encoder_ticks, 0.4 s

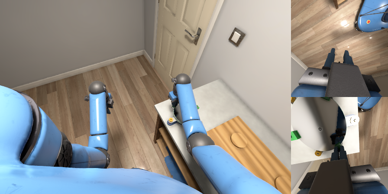R joints -22 33 64 0 -97 161, 588 -14 94, 0 0 -100, -65 76 0, 7. L joints 25 3 108 2 -109 -108, 420 364 98, 4 -2 -100, -99 -10 -4, 30. Torso joints 798. Base. Camera 98 22 852, 53 17 -83, 31 -95 0
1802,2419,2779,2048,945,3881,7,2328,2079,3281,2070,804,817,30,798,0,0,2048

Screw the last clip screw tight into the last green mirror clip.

1802,2421,2776,2048,946,3938,0,2328,2079,3281,2070,805,817,30,798,0,0,2048
